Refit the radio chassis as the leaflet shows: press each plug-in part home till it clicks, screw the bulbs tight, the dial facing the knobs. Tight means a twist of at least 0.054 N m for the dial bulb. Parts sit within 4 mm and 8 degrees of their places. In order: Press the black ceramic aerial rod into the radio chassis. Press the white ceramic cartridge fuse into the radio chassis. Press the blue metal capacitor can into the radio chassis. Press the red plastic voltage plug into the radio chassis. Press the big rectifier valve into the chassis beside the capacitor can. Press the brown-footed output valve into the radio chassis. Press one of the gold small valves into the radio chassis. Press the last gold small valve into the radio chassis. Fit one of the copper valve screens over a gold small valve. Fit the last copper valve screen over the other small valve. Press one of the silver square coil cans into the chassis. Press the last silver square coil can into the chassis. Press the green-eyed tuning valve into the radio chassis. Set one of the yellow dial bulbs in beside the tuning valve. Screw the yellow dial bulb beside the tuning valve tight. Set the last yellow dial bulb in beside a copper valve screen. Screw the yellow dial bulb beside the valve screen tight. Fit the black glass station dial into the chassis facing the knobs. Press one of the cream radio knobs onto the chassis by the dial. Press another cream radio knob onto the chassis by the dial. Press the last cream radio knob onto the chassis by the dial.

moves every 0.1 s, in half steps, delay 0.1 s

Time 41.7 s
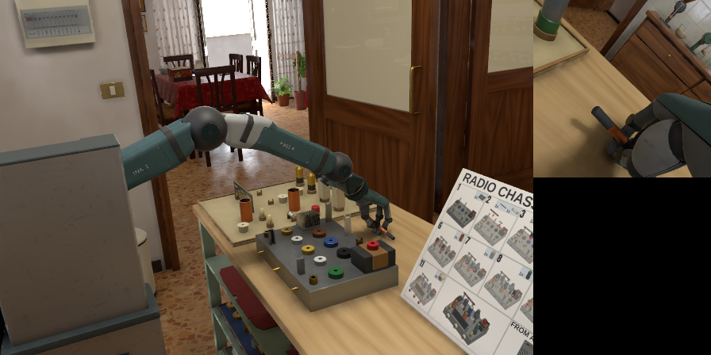C519 R564647560500600500593500537000t513551619i523553624m503554624e464558516

Rt501484504i500509501m501507501
Rt502484504m501506501
Rt501490502i499504501m501503501
hold
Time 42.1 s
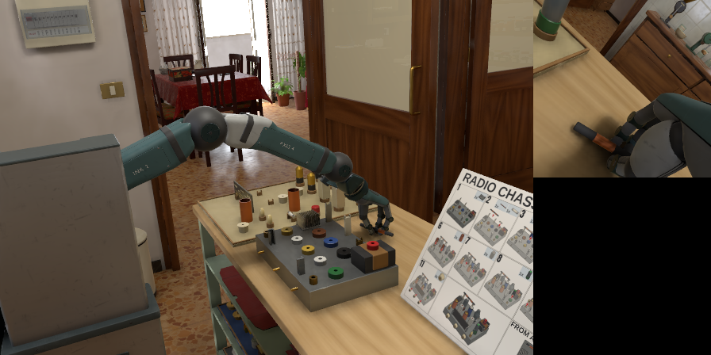C519 R564647560500600500593500537010t514536623i523561625m504561625e464558516

Rt501497501
Ri499500500
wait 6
Rt500505500i500495500m500495500
hold
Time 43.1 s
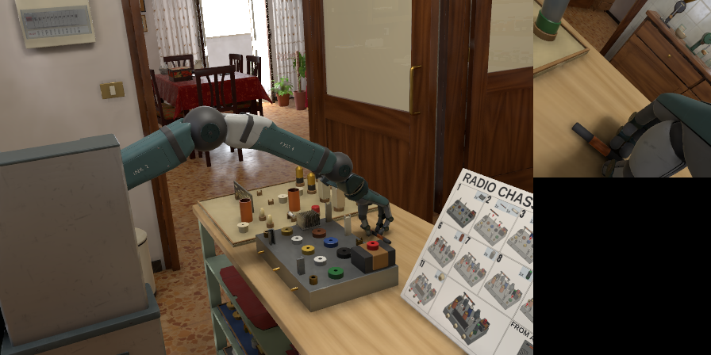C519 R564647560500600500593500537015t515532624i521562625m504562625e464558516

Rt500505500i500495500m500495500
Rt500505500i500495500m500495500
Rt500500499i500495500m500500499
Rt500502499i500499499m500498499
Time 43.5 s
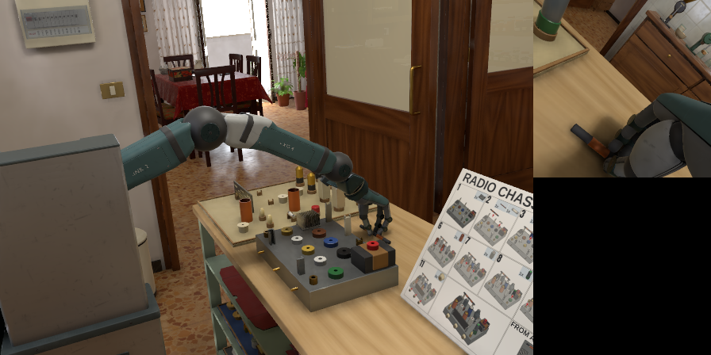C519 R564647560500600500593500537006t515536625i521556626m504557626e464558516

Rt500508497i500497498m500497498
Rt501512497i499495498m500496499
Rt501508498i500496499m500497499
hold
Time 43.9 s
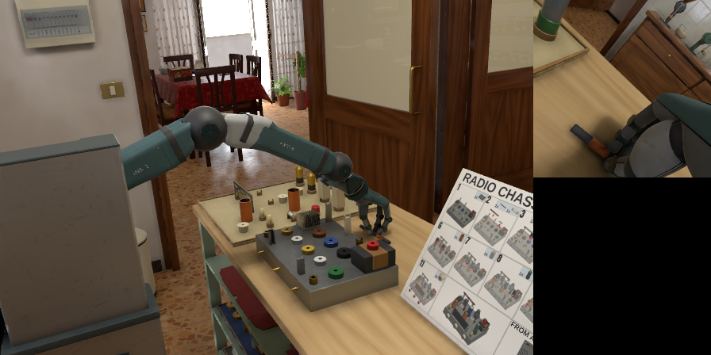C519 R564647560500600500593500537004t515537624i521555625m504557625e464558516

R500502500
hold
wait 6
R500490502
R500478502
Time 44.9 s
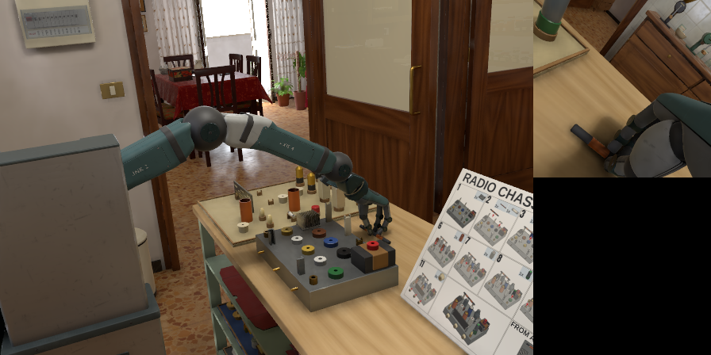C519 R564647560500600500593500537004t515537624i522555625m504557625e464558516

R500464500m501497499
R498454500t500504499i499498499
R500444500t500504499i499497499m500499500
R500512500t499500501i500497501m500497501
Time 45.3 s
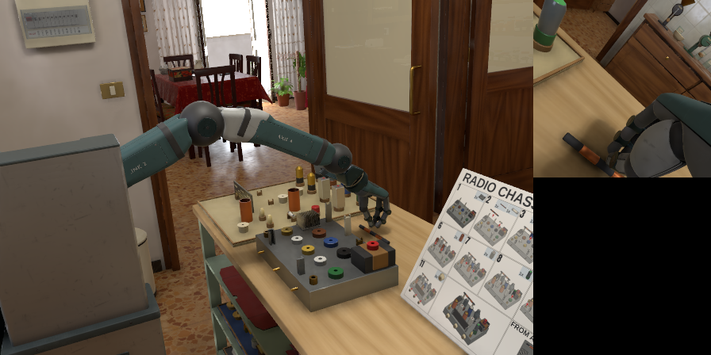C519 R564639560500600500593500537000t516542623i521553625m505553624e462553515

Rt500500502
Rt500498501i500499500m500501501
Rt501507498i499494498m500498499
Rt501510496i499493497m500496498
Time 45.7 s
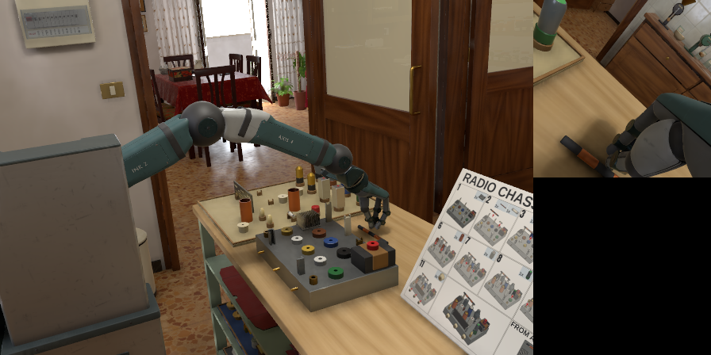C519 R564642560500600500593500537000t515540625i521551626m504552625e463555516

Rt502515495i499492497m500495498
Rt502514496
Rt502513496i500494497
Rt502510497i500496498m500498500
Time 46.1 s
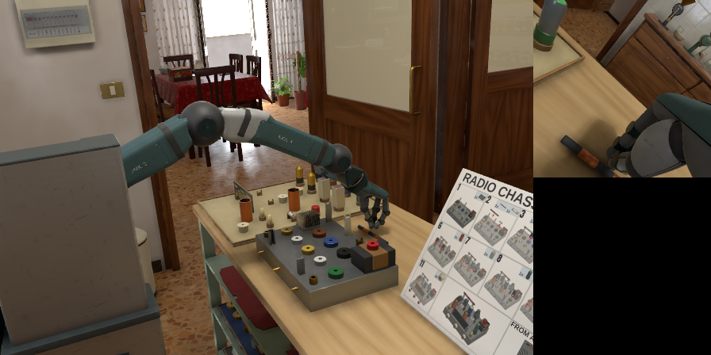C519 R564642560500600500593500537000t513541625i520549625m504549624e463555516

Rt502509497i500497498m500499499
Rt502507498i500498499m500499500
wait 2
Rt502506499i500499500m500500499
Rt502505499i499500500
Rt502506498i500499499
Rt502508497i500496498m500498499
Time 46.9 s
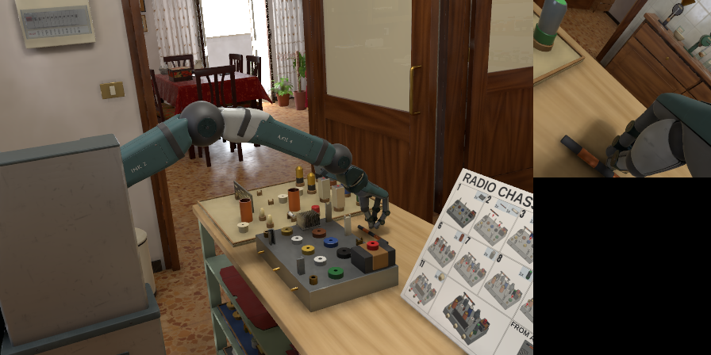C519 R564642560500600500593500537000t514541625i521550626m504550625e463555516

Rt502509497i500495498
Rt502508498i499497499m500498500
Rt502507498i499498499m500499500
Rt502506498i500499499
Rt502508498i500498499
Rt502507498
Rt502506499i500499500m501500500
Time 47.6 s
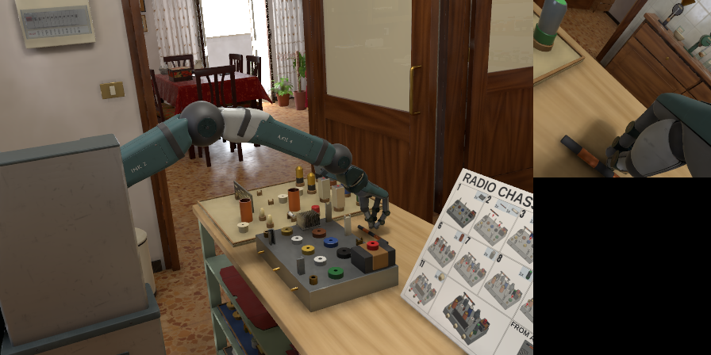C519 R564642560500600500593500537000t514541625i521549625m504549625e463555516

Rt502505499i499500500
Rt502506498i500499499
Rt501506498
Rt501507498i500497499
